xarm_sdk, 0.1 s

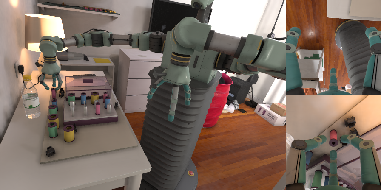R 470 -608 83, 0 0 -100, -98 21 0, 38, tips 0 -27 147, 24 14 147, -24 14 147. L 443 93 268, 0 0 -100, 0 -100 0, 142, tips 0 82 147, 71 -41 147, -71 -41 147. Base. Camera 950 280 553, -77 -46 -45, -56 81 14
right.set_servo_cartesian([470.1, -607.8, 82.8, -180.0, 0.0, -102.1])
right.set_gripper_position(229)
right.move_thumb(0.0, -26.5, 146.9)
right.move_index(23.8, 13.6, 146.6)
right.move_middle(-23.8, 13.6, 146.6)
left.set_servo_cartesian([443.0, 92.6, 268.3, -179.9, 0.1, 0.0])
left.set_gripper_position(850)
left.move_thumb(0.0, 82.0, 146.6)
left.move_index(71.1, -41.0, 146.5)
left.move_middle(-71.1, -41.0, 146.5)
base.move(0.0, 0.0, 0.0)

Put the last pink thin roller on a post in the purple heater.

right.set_servo_cartesian([469.8, -607.3, 69.8, -179.9, 0.1, -102.1])
right.set_gripper_position(141)
right.move_thumb(0.0, -18.5, 143.9)
right.move_index(14.8, 8.6, 142.6)
right.move_middle(-14.8, 8.6, 142.6)
left.set_servo_cartesian([443.0, 92.4, 268.3, -180.0, 0.0, 0.0])
